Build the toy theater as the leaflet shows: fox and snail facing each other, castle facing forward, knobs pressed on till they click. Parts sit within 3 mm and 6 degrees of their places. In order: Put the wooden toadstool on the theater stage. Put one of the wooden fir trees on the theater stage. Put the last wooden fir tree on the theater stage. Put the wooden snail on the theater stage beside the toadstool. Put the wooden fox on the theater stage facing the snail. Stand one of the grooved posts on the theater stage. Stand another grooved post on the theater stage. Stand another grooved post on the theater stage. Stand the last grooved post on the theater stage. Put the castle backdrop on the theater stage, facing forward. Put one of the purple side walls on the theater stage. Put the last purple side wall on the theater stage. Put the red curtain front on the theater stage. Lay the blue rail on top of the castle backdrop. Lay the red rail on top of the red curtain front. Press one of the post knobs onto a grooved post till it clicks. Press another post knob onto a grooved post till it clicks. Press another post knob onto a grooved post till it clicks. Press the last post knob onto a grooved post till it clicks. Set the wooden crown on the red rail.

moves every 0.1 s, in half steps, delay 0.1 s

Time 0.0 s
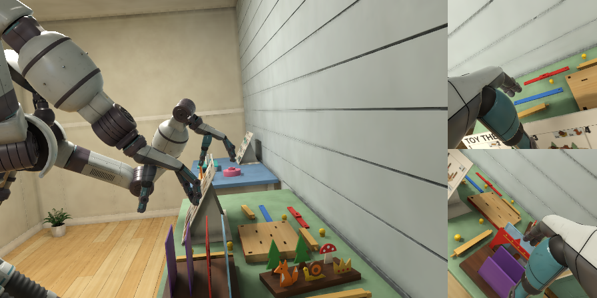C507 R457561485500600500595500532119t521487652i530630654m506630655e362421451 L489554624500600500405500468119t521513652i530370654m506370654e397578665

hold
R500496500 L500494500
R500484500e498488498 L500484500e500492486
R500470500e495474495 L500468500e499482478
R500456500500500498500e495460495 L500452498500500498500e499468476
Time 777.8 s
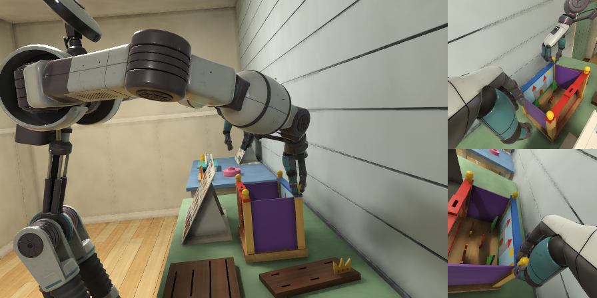C507 R551568526500600501539500592011t522541653i530572655m505573654e470479423 L511539610488596473409500541038t521471653i530413654m506413655e414463714

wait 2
Rt500504499i500498499
Rt500501500i500499500m500499500
Rt500499500i500501500m500501500
hold
Rt500499500i500502500m500502500
Rt500499500i500502500
Rt500497500i500504500m500503500
Rt500493500i500511500m500508500
Rt500490500i500515500m500511500
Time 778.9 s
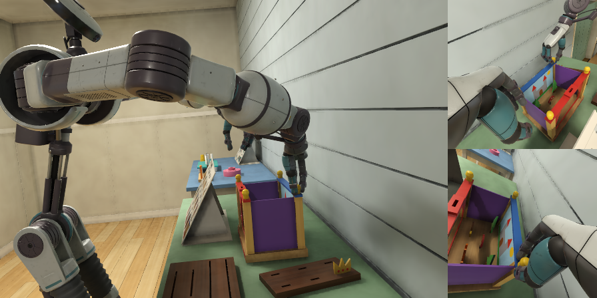C507 R551568526500600501539500592015t522539653i530574654m505575654e470479423 L511539610488596473409500541038t521471653i530413654m506413655e414463714

Ri500515500
Rt500496500i500507500
hold
Ri500498500
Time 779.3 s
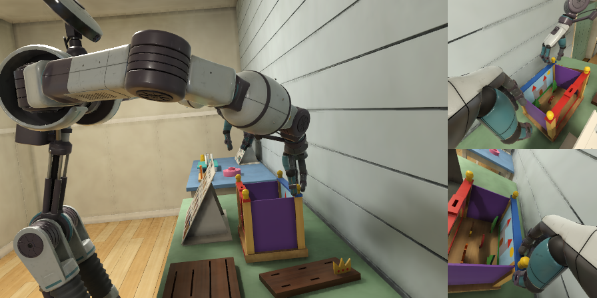C507 R551568526500600501539500592038t522530653i530590654m505586654e470479423 L511539610488596473409500541038t521471653i530413654m506413655e414463714

Ri500497500
Ri500496500
hold
Ri500498501
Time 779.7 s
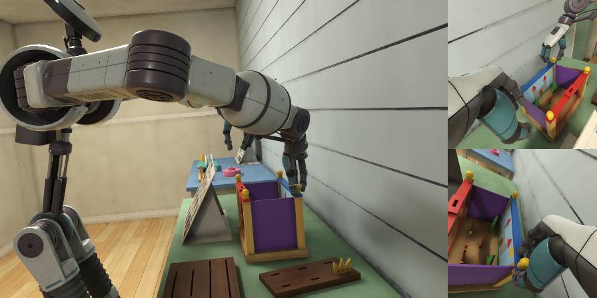C507 R551568526500600501539500592037t522529653i530587654m505586654e470479423 L511539610488596473409500541038t521471653i530413654m506413655e414463714

hold
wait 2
R500492500
R500482500
R500470500
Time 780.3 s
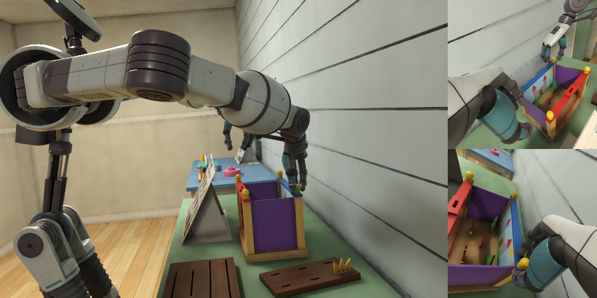C507 R551567526500600501539500592036t522529653i530585655m505586654e470479423 L511539610488596473409500541038t521471653i530413654m506413655e414463714

R500468498i500501499
R502466494
R504470490i500501500
R504472484e494484492
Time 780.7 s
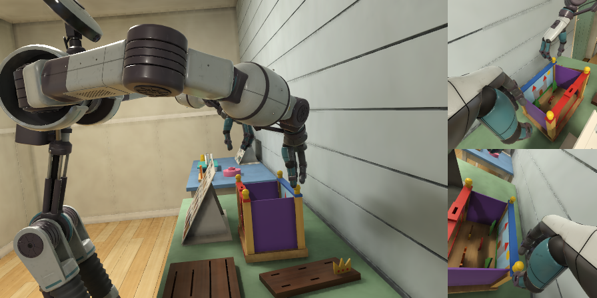C507 R552560525500600501539500592036t522529653i530586654m505586654e469477422 L510539610488596473409500541038t521471653i530413654m506413655e414463714

R504476480
R504480480
R504486484
hold
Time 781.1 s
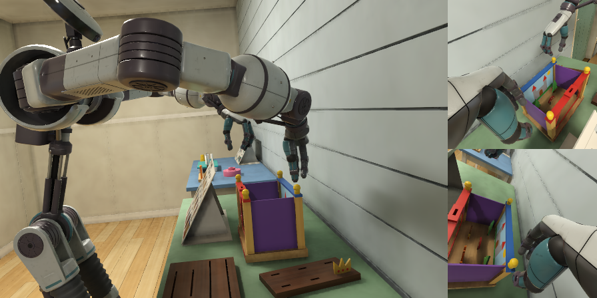C507 R552556522500600501539500592037t522529653i530587655m505586654e467474419 L511539610488596473409500541038t521471653i530413654m506413655e414463714

hold
R500500500
hold
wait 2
R502502488500494500500t500501500i500497500m500498500
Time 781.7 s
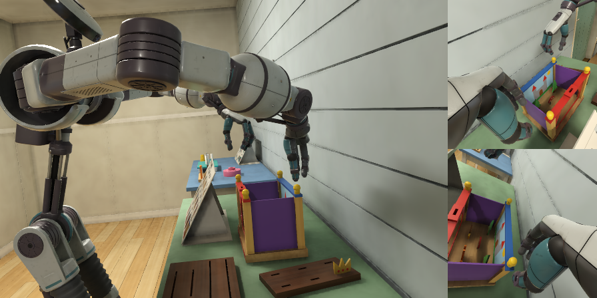C507 R552555521500600501539500592037t522529653i530587655m505586654e467474419 L511539610488596473409500541038t521471653i530413654m506413655e414463714

R505504476500490498500t500500501i500499500m501500500
R511506464500484498500t500504500i500497500m500499500
R515506456500482496500t500501500m500499500
R519508446500476496500t500502500m500499500e494518494
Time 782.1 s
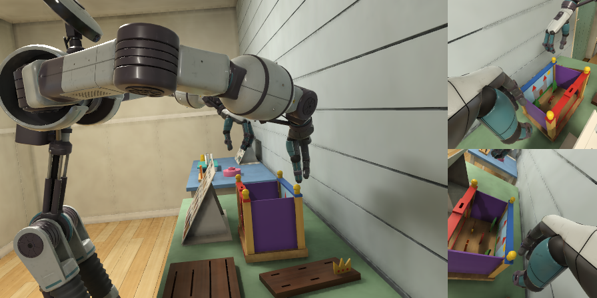C507 R554556516501600500531499595033t522531653i530584655m506585654e466477418 L511539610488596473409500541038t521471653i530413654m506413655e414463714

R521512440500472496500t500505499i500496499m500498500
R523518437500470496500t500501500i500500499m500499500
R522530435498470496500i500501500
R525538437498472496500
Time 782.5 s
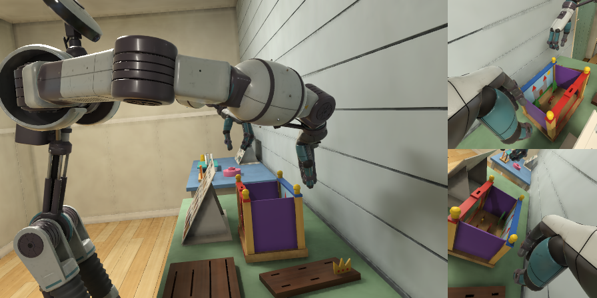C507 R558559504504600501512498599028t522534653i530582654m506584654e465482417 L510539610488596473409500541038t521471653i530413654m506413655e414463714

R525544443498472496500e512526518
R521554453498474496500
R521560461498476496500
R521564465498480496500
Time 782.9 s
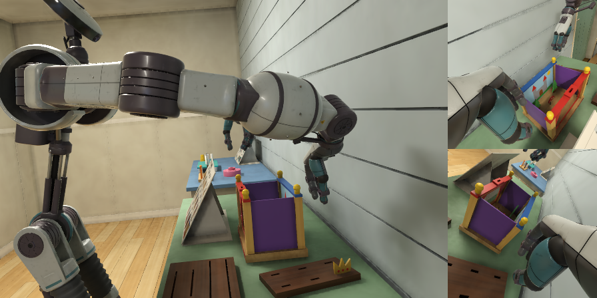C507 R563568493507600502493499600030t522533653i530583655m506584654e467488419 L511539610488596473409500541038t521471653i530413654m506413655e414463714

R521566467498480496500
R521562469498482496500e521530534
R517562476500484498500
R514560480498488498500
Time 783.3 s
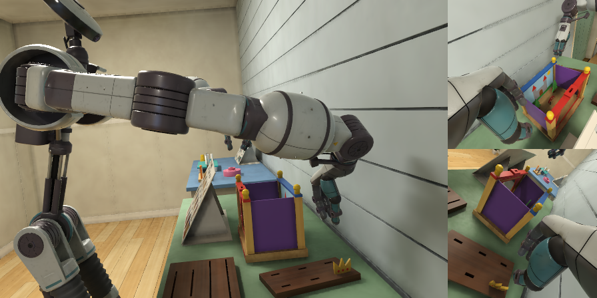C507 R567581486509600503479499598030t522533653i530583655m506584654e470496426 L511539610488596473409500541038t521471653i530413654m506413655e414463714

R510560486498490498500
R508556492e513524528
R508548496
R508540500
